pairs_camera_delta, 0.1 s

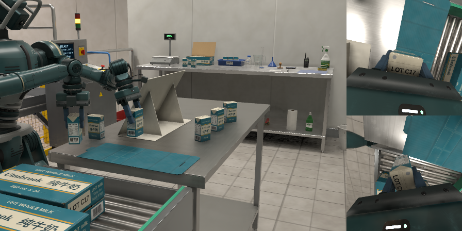R -360 34 1351, 0 97 23, 100 -2 8, 40. L -145 12 1444, 32 94 6, -42 20 -88, 63. Base. Camera 471, 0 -97 -23

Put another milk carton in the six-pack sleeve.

R: position x=+0 y=-1 z=+0 grip=-4 | L: position x=+3 y=+21 z=+2 rotation rx=+0.3 ry=+0.0 rz=+0.3 grip=-4 | base forward=+0 left=+0 turn_left=+0.0
